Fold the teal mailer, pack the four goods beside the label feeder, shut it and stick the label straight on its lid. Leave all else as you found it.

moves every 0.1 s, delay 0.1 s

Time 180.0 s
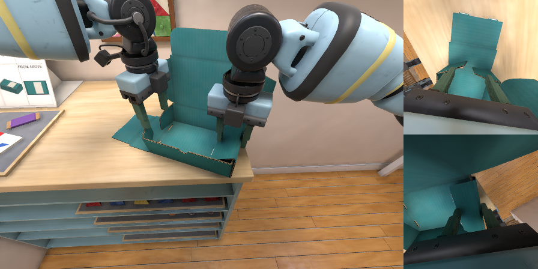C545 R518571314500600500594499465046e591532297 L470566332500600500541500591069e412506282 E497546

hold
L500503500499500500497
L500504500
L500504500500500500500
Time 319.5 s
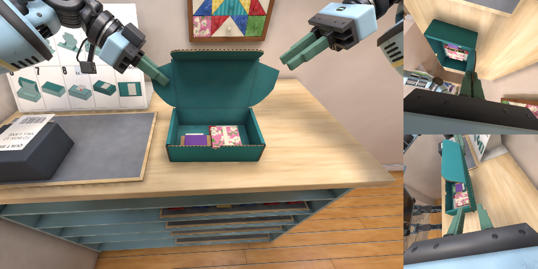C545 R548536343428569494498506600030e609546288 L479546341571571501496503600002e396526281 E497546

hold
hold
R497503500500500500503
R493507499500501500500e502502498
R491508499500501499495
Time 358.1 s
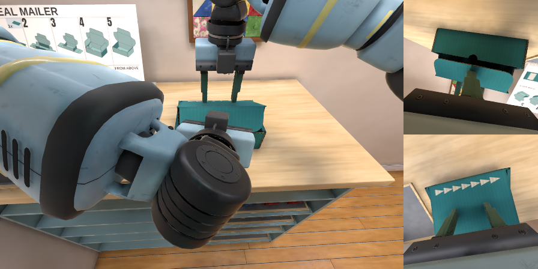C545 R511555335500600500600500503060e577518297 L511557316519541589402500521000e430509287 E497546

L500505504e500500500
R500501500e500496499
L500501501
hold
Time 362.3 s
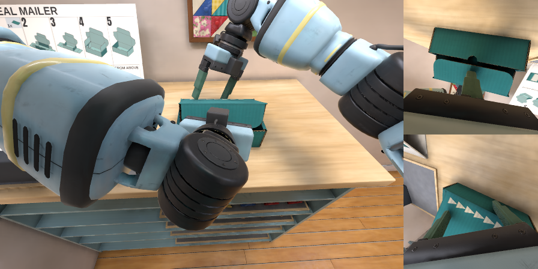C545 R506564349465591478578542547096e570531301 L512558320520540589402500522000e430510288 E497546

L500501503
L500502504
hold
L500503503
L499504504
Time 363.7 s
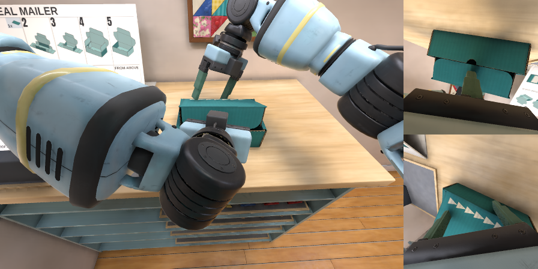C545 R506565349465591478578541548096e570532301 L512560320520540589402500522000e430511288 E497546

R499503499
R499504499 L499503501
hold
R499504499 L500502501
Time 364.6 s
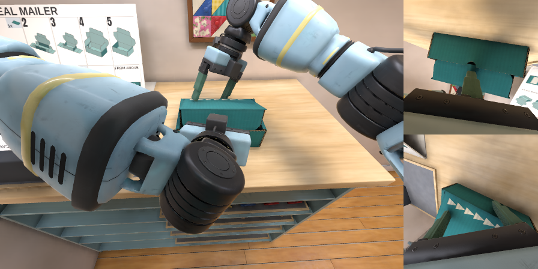C545 R506566349464591478577542548096e570532301 L511561320520540589402500522000e430512289 E497546

R500506499 L500501500
L500501499
R499507499 L499501499
R499508499 L499501498e501497499
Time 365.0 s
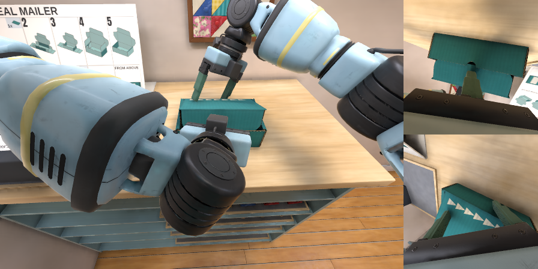C545 R506566349464591478577542548097e571533301 L511561319520540589402500522000e431512289 E497546

R499509499 L499500497
R499510499 L500499495
L500499495
R500508500 L499498495
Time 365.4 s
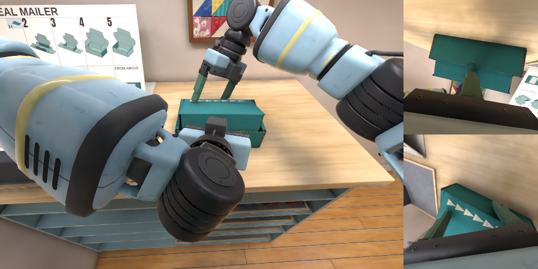C545 R505567349464590478577543547096e571533301 L511561318520540589402500522000e431511289 E497546

R500508500 L498498495
L498498495
R500507500 L498498496
R500507500 L498498496
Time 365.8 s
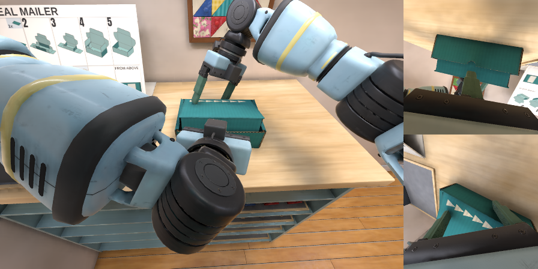C545 R505568349463590477577543547097e571534301 L511560315520540589402500522000e431511288 E497546

L498498496
R500507500 L499498496
hold
hold
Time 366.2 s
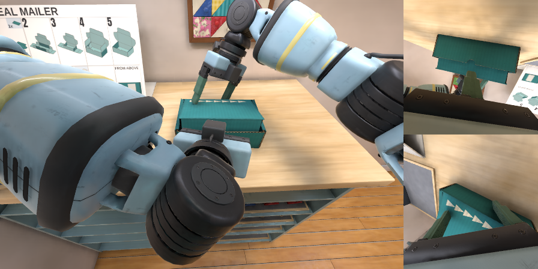C545 R505568349463590478577543547097e571534301 L510559314520540589402500522000e430510288 E497546

hold
R500506501
R500508501
hold
R500508500
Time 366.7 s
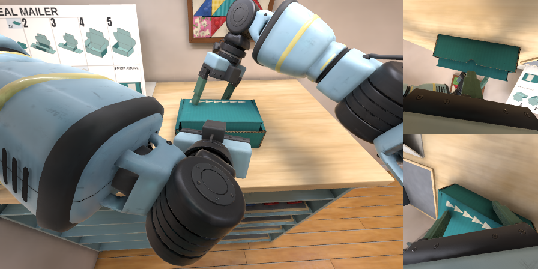C545 R505569349464590477577543547097e571534301 L510559314520540589402500522000e431510288 E497546

R500508500
hold
R500507501
R500507501
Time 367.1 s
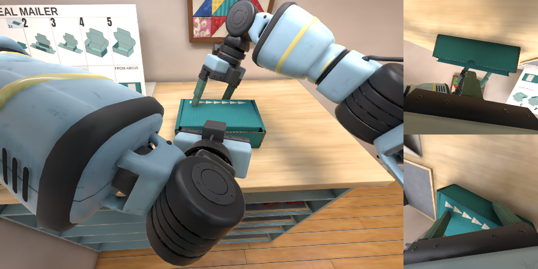C545 R505570349464590478577543547097e571535301 L510559314520540589402500522000e431510288 E497546

R500508501
R500507500
R500508500
R500509500
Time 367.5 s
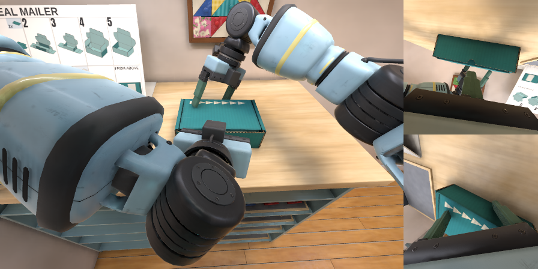C545 R505571349463590477577543547097e571536301 L510559314520540589402500522000e431510288 E497546

hold
R500510501
hold
hold
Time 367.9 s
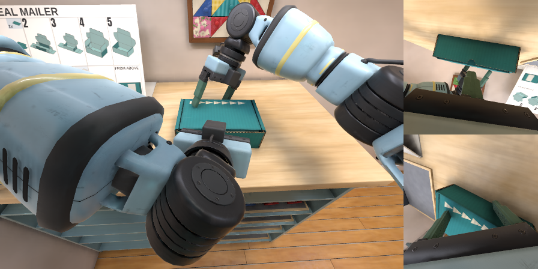C545 R505571349462590477576544547097e571536301 L510559314520540589402500522000e431510288 E497546

hold
R500510500
hold
R500511501
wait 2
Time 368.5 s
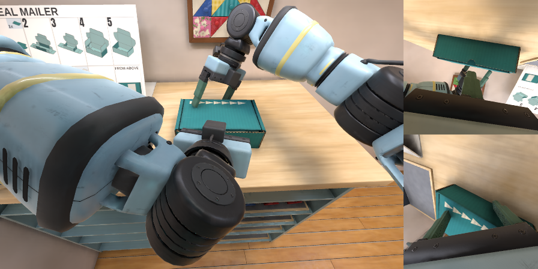C545 R505571349462590477576545547097e572536301 L510559314520540589402500522000e431510288 E497546

L491493502496499501530
L482486503492499502500e475487491
L478483503490499502500
L477483503490498502540
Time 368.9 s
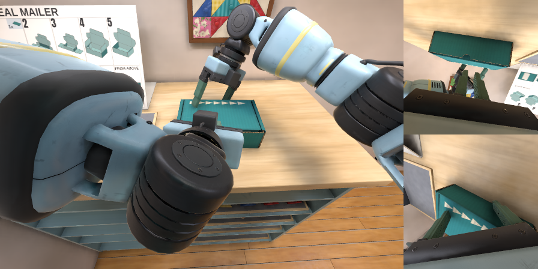C545 R505571349462589477576545547097e571537301 L505556314518547586402500521022e425508286 E497546

L469484506488497502540
L460486508486497502540e454507487
L455488508485496502538
L454489508485496502500
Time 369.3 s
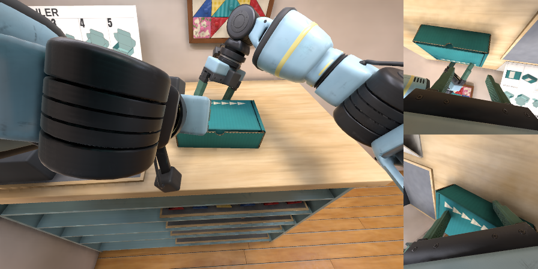C545 R505571349462589477576545547097e571537301 L490549316513563577401501517079e409507281 E497546

L456487509485496502500
L457487509485496502500
L456487509485496502500
L455488508485496502500
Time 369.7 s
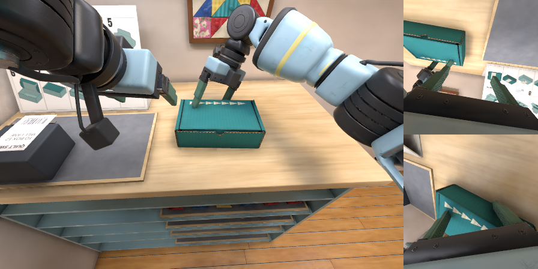C545 R505571349462589477576545547097e571537301 L471543319507579561401501511096e393509273 E497546

L454494508485496502500e480503484
L454501507486496501500
L455505507486496501500
L457506507486496501500
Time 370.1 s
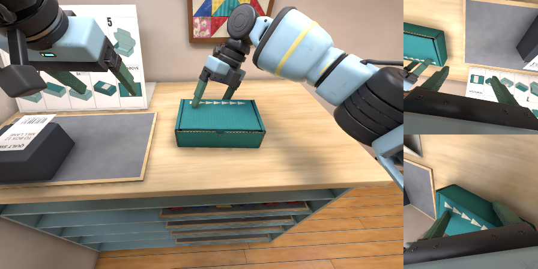C545 R505571349462589477576545547097e571536301 L452541322503590543400501505096e384511266 E497546

L458506508486496501500
L457505508486496501500
L457505507486496501500e494503495
L458505506487497500500e495499494
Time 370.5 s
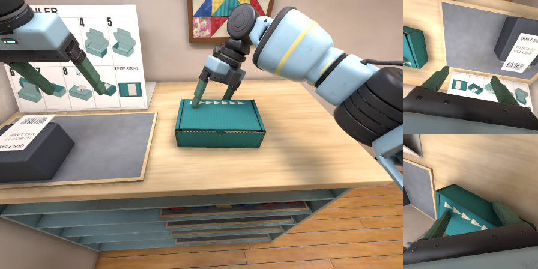C545 R505571349462589477576545547097e572536301 L433543325500597523400501499096e379515263 E497546

L460507504489497500500
L463510502492498500500
L464512501494498501500
L464512502494498501500
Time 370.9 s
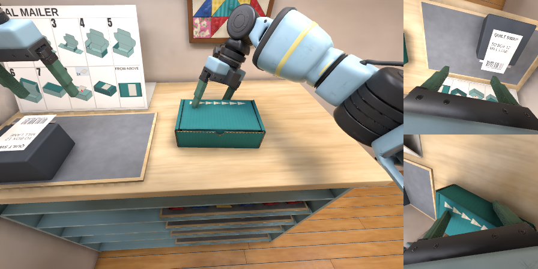C545 R505571349462589477576545547097e571536301 L416547326500600509400501496096e376516261 E497546

L464512502494498500500
L467512501494498500500e495504495
L480507501
L493502501
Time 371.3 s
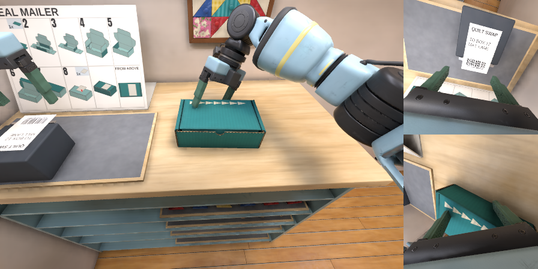C545 R505571349462589477576545547097e572536301 L402551326500600500400500493096e374519258 E497546

L499500501500500500500
hold
L500502501500500500492
L499508501
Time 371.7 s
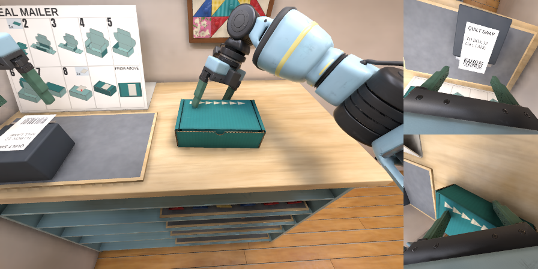C545 R505571349462589477576545547097e571536301 L401551326500600500400500493096e373519258 E497546

L498515501
L497519501
L497519500
L498514500
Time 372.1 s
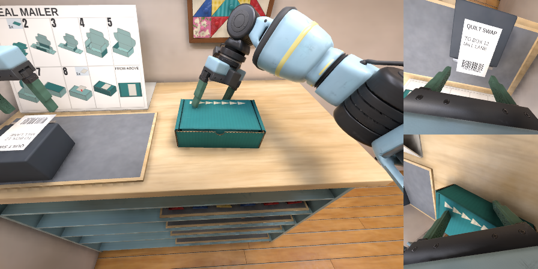C545 R505571349462589477576545547097e571536301 L401557326500600500400500493088e372522257 E497546

L499509500
L499508500499500500503
L499508501
L500507501500500500495
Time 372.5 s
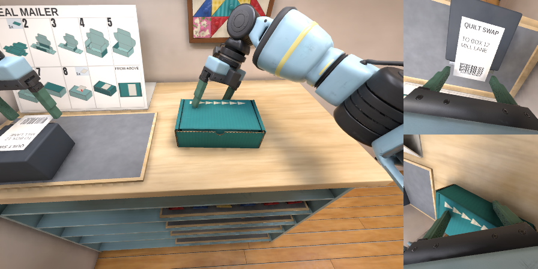C545 R505571349462589477576545547097e571536301 L400562325500600499400500493091e371524256 E497546

L500506501
L499504501
hold
hold
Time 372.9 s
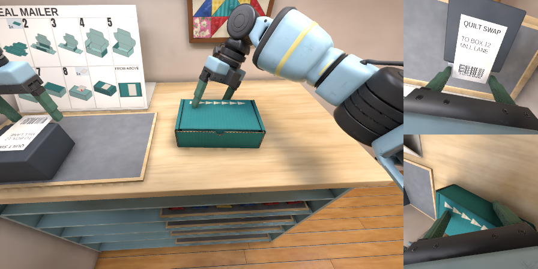C545 R505571349462589477576545547097e571536301 L400563325500600500400500493086e371525256 E497546

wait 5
L500501502
hold
hold
hold
L500501501500500500494
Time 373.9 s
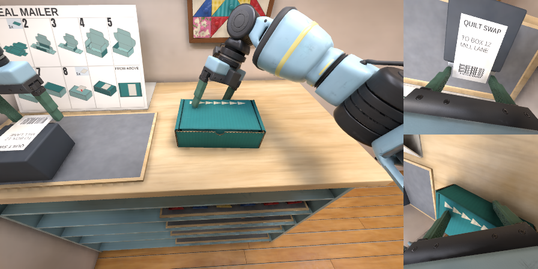C545 R505571349462589477576545547097e571536301 L400563326500600500400500493086e371525256 E497546

L501501500
hold
hold
hold
L500501501500500500497
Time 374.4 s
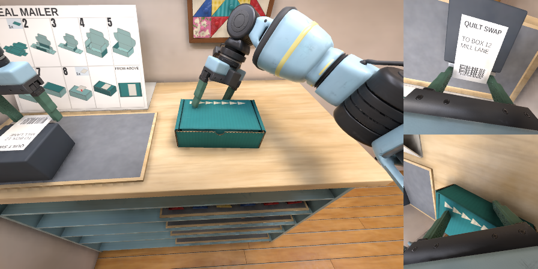C545 R505571349462589477576545547097e571536301 L400563325500600500400500493080e371525256 E497546

hold
L500500501500500500497
hold
hold
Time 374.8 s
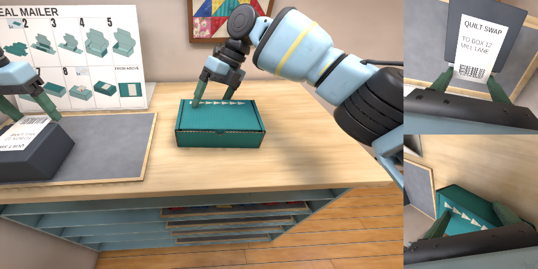C545 R505571349462589477576545547097e571536301 L400563325500600500400500493076e371525256 E497546

L500501501
hold
hold
hold
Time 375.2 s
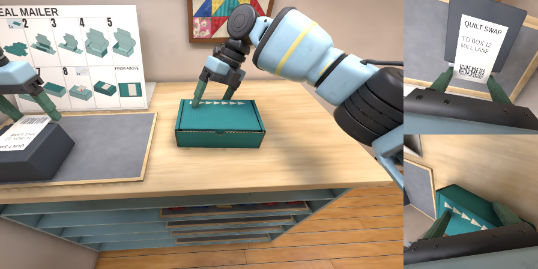C545 R505571349462589477576545547097e571536301 L400563325500600500400500493076e371525256 E497546

hold
L500500501
L500499501
L500497501
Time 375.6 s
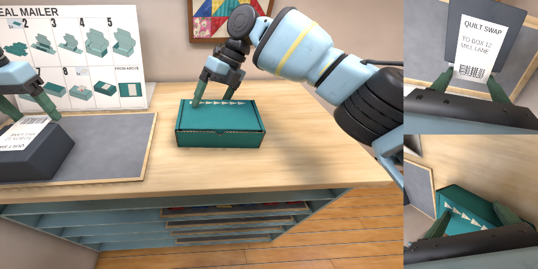C545 R505571349462589477576545547097e571536301 L400563325500600500400500493076e371525256 E497546

L500497501
L500497501
L500497501
L500496500
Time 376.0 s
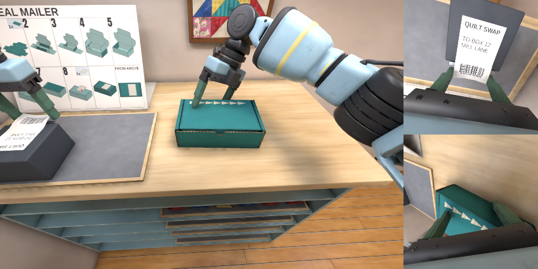C545 R505571349462589477576545547097e571536301 L400562325500600500400500493074e371524256 E497546

L500495500
L500501501
hold
hold
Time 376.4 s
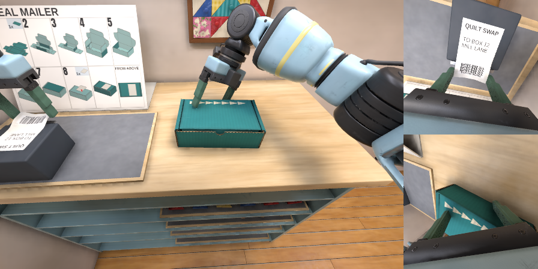C545 R505571349462589477576545547097e571536301 L400560325500600500400500493074e371524256 E497546

hold
hold
L500501501503500500500
L500500501507500500500
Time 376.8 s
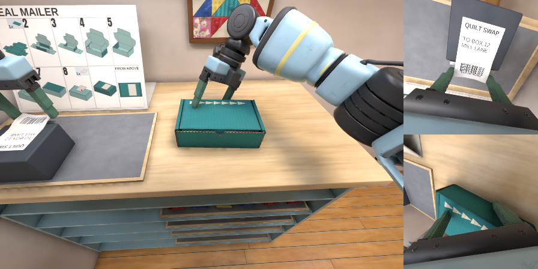C545 R505571349462589477576545547097e571536301 L400561325500600500400500493075e371524256 E497546

L500500501508500500500
L500500501508500500500
L500500501508500501500
L500499501508500501500
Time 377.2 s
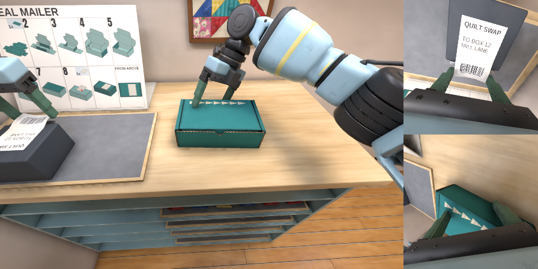C545 R505571349462589476576545547097e571536301 L400561325499599511400500493074e368525252 E497546

L500500501508500500500
L499500501507500500500
L499500501507500500500
L500499501507500500500
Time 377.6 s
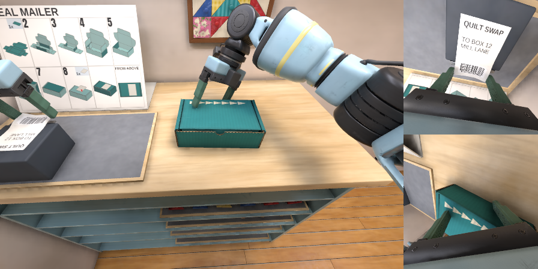C545 R505571349462589477576545547097e571536301 L400560325498597523400500493074e365527248 E497546

L500500501507500501500
L500500501506500501500
L500501501504500500500
L500501501
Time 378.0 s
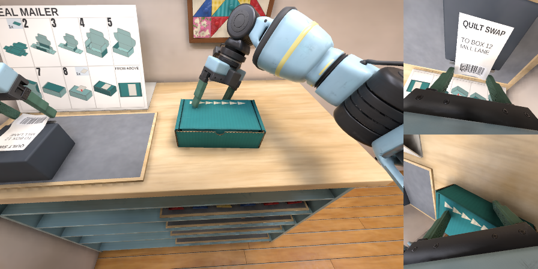C545 R505571349462589477576545547097e571536301 L400560325497594533400500493074e363528244 E497546

hold
hold
R500507501 L499494501493500500500
R500504502 L500486501488500499497
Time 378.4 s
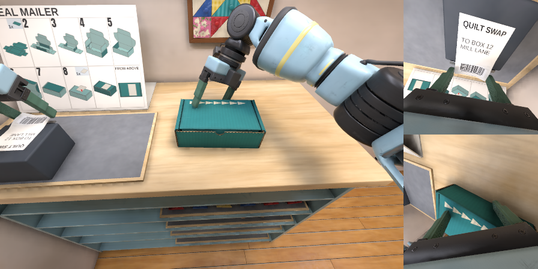C545 R505571349462589477576545547097e571536301 L400560325498594535400500493074e363528243 E497546

R501501503 L504478498490500499500
R501496503 L507473494494500500497e508484509
R500479503 L508470492496500500500
R498463502501501499460 L508470490497500500497
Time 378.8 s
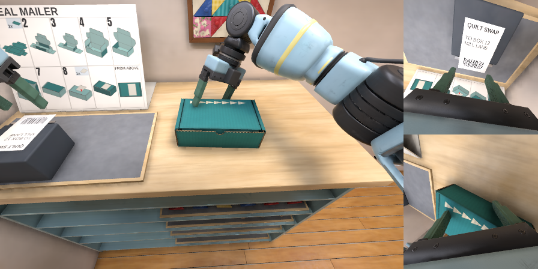C545 R506571349464590477577543547096e570535301 L402551324499598522400500493068e367523249 E497546

R494465498500506503460 L512468485
R490474494498512507460 L516465481500500500497
R489479493497515509460 L519463480
R488480492497515510467 L517465482501500500497e507482499
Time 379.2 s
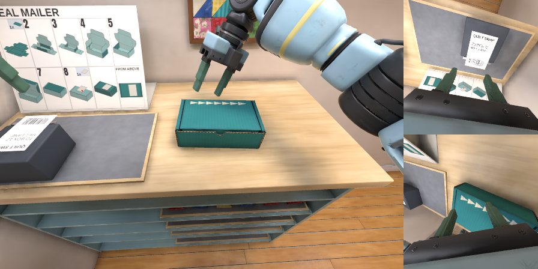C545 R503557349458589480579547540059e571530300 L407537318499598519400500493062e369518250 E497546

R488480491498515510500e524501497 L509478489
R489479491498515510500 L503493496500500500497
R488478492497515510500
R488481492497514510500 L500501501499500500497
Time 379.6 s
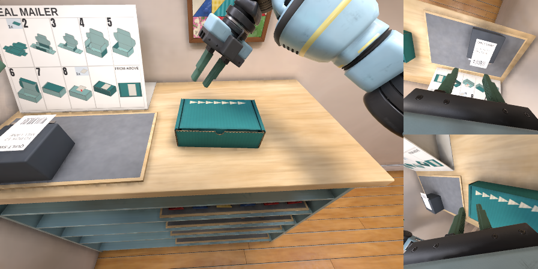C545 R498548345442581489578559520026e580530299 L412527313499598521400500493056e371512249 E497546

R488480492497514510500
R490481492497514510500 L500500500500500500497
R494488495498509506500
R498496498 L500501500500500500497
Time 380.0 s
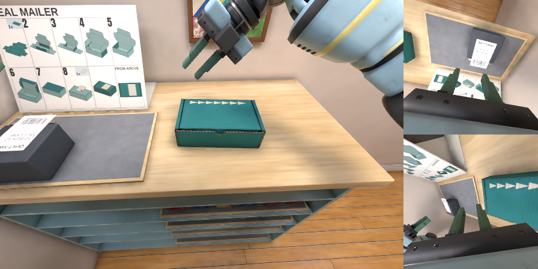C545 R493539341430571499571570500026e587531298 L412527313499598520400500493050e371512250 E497546

hold
L499500500500500500497
hold
L500500500500500500497
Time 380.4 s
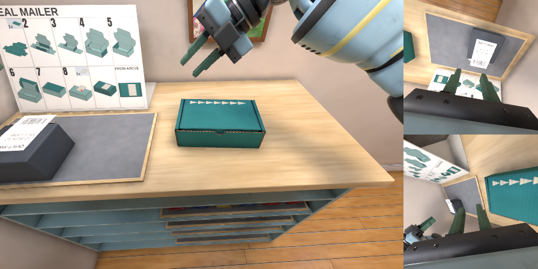C545 R493538341429570500570571498026e588531297 L412527313499598520400500493044e371512249 E497546

hold
L500500500500500500497
L500500500
L500500500500500500497
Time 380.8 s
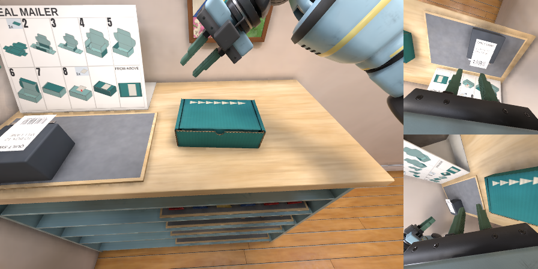C545 R493538341429570500570571498026e588531297 L412527313499598520400500493038e371512249 E497546

hold
L500500500500500500497
R500500498 B501500500
R500500496 B503500500
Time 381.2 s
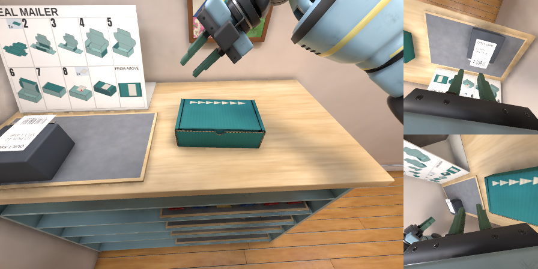C545 R493538341429570500570571498026e588531297 L412527313499598520400500493032e371512249 E497546

R501500495 B506501500
R502501494e508498497 B508501500
R501501492 B509501500
R502500490 L500500500500500500503 B510501500
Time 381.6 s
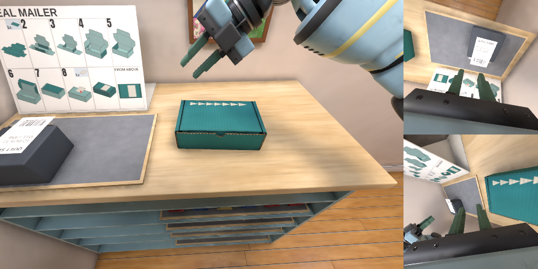C545 R493538339428570501570572498026e590530297 L411527313499598520400500493032e371512249 E497546

R502499489 B512501500
R502500488 L500500500500500500497 B513501500
R502501487 L500501501 B514502500
R503501486 B515502500
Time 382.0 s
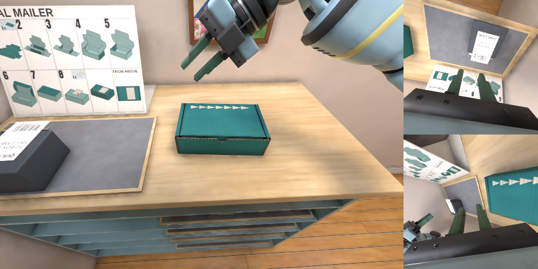C545 R494538334429570501570571498026e593530296 L412526313499598520400500493032e371512249 E497546

R502500484 B516502500
R502500484 B516502500
R503500485 B516502500
R503500485 L500500500500500500503 B516501500
